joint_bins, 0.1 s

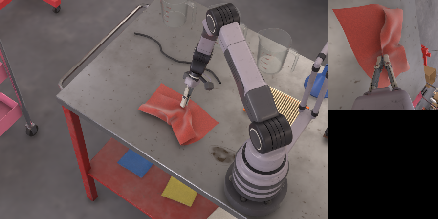R joints 31 62 102 42 42 -60, 371 -122 50, -1 52 -85, 16 84 52, 2. Camera -248 838 1656, 34 -46 -82, -81 -59 -1

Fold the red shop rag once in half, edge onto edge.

134 133 122 130 136 120 0
